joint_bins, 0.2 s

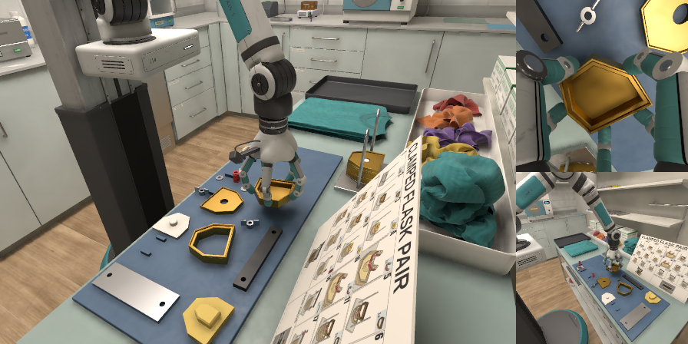R joints 22 49 100 0 31 -116, 557 -202 73, 0 0 -100, -7 100 0, 84, tips 0 -51 146, 48 -17 146, 27 42 146, -26 42 146, -47 -17 146. Torso joints 730. Base. Camera 739 -759 496, -31 78 -54, 94 35 -4

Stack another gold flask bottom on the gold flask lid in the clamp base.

127 128 128 128 128 134 111 128 128 128 128 128 128 128 128 128 128 128 128 128 128 128 128 128 128 128
